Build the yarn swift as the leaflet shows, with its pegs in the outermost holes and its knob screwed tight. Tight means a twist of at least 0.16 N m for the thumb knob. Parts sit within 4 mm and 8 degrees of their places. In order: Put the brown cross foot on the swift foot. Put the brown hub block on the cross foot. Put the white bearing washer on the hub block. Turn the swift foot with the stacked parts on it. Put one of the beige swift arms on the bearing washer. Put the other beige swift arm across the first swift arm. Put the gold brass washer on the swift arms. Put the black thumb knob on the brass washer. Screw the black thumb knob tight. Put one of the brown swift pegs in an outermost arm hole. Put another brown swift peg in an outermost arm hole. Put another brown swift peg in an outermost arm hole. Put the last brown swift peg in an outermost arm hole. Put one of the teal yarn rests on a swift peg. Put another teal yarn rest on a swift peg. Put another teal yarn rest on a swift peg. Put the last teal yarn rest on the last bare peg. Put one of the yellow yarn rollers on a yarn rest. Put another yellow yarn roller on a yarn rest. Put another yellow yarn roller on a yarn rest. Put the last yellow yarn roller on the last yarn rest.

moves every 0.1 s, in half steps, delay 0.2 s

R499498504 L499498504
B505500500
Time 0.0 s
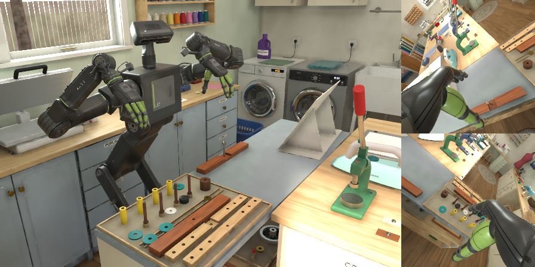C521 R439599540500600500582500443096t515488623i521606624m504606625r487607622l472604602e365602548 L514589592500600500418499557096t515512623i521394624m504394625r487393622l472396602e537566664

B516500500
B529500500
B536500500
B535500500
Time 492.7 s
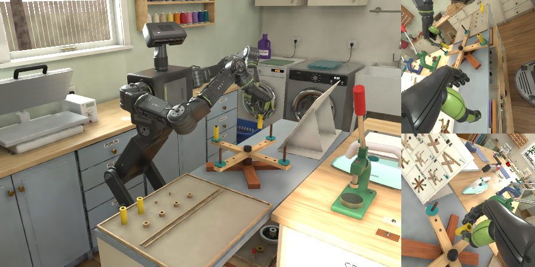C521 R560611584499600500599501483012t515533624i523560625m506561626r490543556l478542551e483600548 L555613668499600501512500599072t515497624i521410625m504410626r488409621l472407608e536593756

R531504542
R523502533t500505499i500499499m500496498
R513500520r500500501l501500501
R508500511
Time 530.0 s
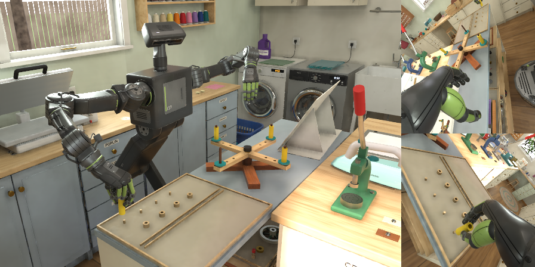C521 R437641478500600500599500488013t515533624i523560625m506562625r490541559l479541553e375586542 L554613668500600501512499599072t515497624i521410625m504410626r488409621l472407608e536593756

R507424503
R516424514
R528432524
R544448534
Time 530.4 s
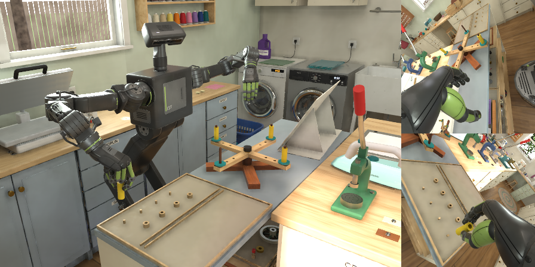C521 R438627479500600500599500488013t515533624i523560625m506562625r490541559l479541553e375585542 L554613668500600501512499599072t515497624i521410625m504410626r488409621l472407608e536593756

R557464540
R564478545
R566488547500498500500
R568492546
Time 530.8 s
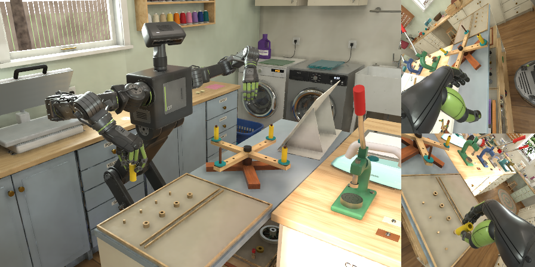C521 R448617487500600500599500488013t515533624i523560625m506562625r490541559l479541553e376586541 L554613668500600501512499599072t515497624i521410625m504410626r488409621l472407608e536593756

R568494546
R568494546
R568492546
R565490545e540528474
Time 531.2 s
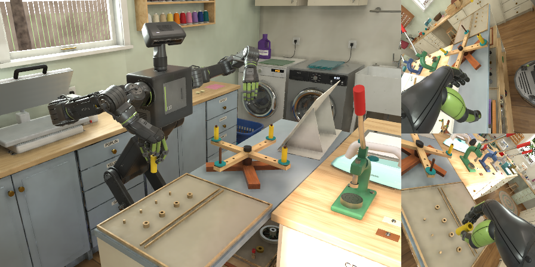C521 R463615497500600500599500488013t515533624i523560625m506562625r490541559l479541553e380589538 L554613668500600501512499599072t515497624i521410625m504410626r488409621l472407608e536593756

R564490545
R564492545e549524474
R566494547
R566492547
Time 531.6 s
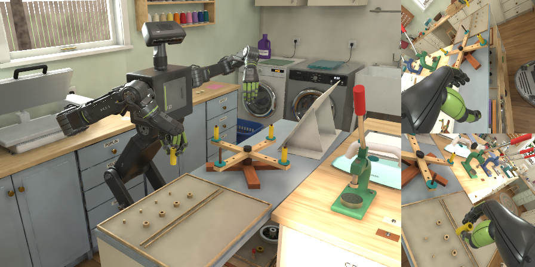C521 R477614507500600500599500488013t515533624i523560625m506562625r490541559l479541553e389596532 L554613668500600501512499599072t515497624i521410625m504410626r488409621l472407608e536592756

R564494547e563518478
R564492547
R564492549
R562494551
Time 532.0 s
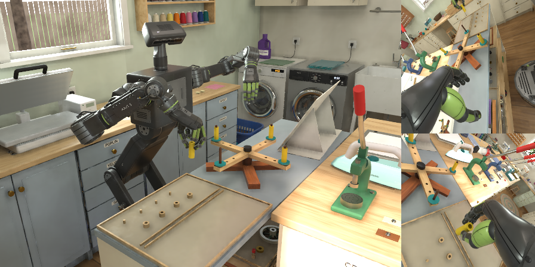C521 R490613515500600500599500488013t515533624i523560625m506562625r490541559l479541553e402601527 L555613668500600501512499599072t515497624i521410625m504410626r488409621l472407608e536592756

R557500552
R550502551
R542504550
R533502544
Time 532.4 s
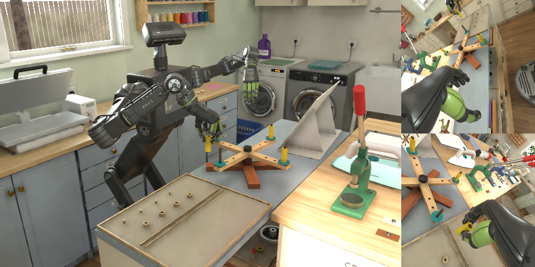C521 R506612528500600500599500488013t515533624i523560625m506562625r490541559l479541553e417603524 L555613668499600501512500599072t515497624i521410625m504410626r488409621l472407608e536593756

R523500533
R514498522
R508498513
R503498506
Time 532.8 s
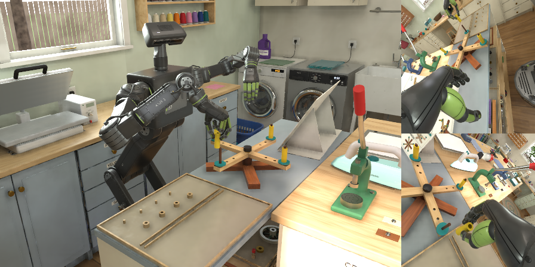C521 R513613536500600500599500488013t515533624i523560625m506562625r490541559l479541553e426605524 L555613668499600501512500599072t515497624i521410625m504410626r488409621l472407608e536593756

hold
R496498501
hold
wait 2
R496498501
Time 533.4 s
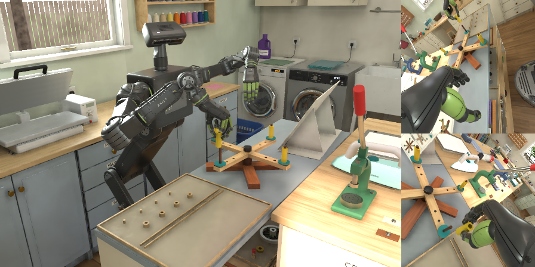C521 R514613537500600500599500489013t515533624i523560625m506562625r490541559l479541553e428605524 L555613668499600501512500599072t515497624i521410625m504410626r488409621l472407608e536593756

R494498499
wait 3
R499500504
R499502508
R500502510500500498500
